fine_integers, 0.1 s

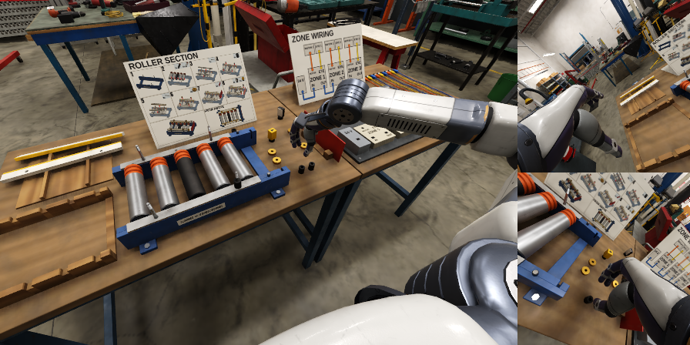R 520 -384 115, -1 0 -100, 100 0 -1, 32, tips 15 23 124, 23 70 126, 6 70 125, -10 41 66, -21 39 59. L 441 395 374, 42 0 -91, -91 0 -42, 96, tips 15 12 123, 21 -106 124, 4 -106 125, -13 -107 122, -28 -104 102. Base. Camera 121 -37 545, 61 -31 -72, -45 -89 0
51973,-38362,11460,-22237,-22141,70,3246,1508,2297,12449,2334,7038,12551,590,7047,12512,-967,4069,6571,-2146,3880,5939,44122,39527,37415,-19786,19822,-4410,9600,1502,1197,12309,2111,-10566,12424,399,-10620,12530,-1255,-10690,12154,-2815,-10437,10222,0,0,0

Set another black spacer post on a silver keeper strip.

51967,-39706,8060,-22270,-22149,50,3244,1519,2290,12448,2336,7032,12553,591,7112,12541,-968,4072,6518,-2147,3861,5957,44122,39532,37409,-19786,19820,-4402,9600,1501,1196,12309,2111,-10563,12424,399,-10617,12531,-1256,-10692,12153,-2816,-10435,10223,1,-1,6
